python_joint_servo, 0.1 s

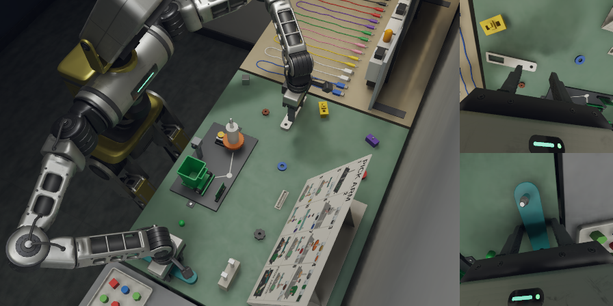R joints 96 74 -125 118 -103 64 -134, 340 -331 14, 0 0 -100, 0 -100 0, 58. L joints 104 51 -113 101 -84 77 48, 450 250 122, 0 0 -100, 1 -100 0, 56. Torso joints 399. Base. Camera 739 -546 1231, -31 43 -85, 88 48 -7
right.servo_j([1.684, 1.288, -2.179, 2.059, -1.791, 1.121, -2.335])
right.gripper.move(0.058)
left.servo_j([1.816, 0.896, -1.970, 1.769, -1.459, 1.343, 0.836])
left.gripper.move(0.056)
torso.move(0.399)
base.move(0.000, 0.000, 0.000)

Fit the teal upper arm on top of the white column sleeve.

right.servo_j([1.684, 1.288, -2.179, 2.058, -1.790, 1.121, -2.343])
right.gripper.move(0.018)
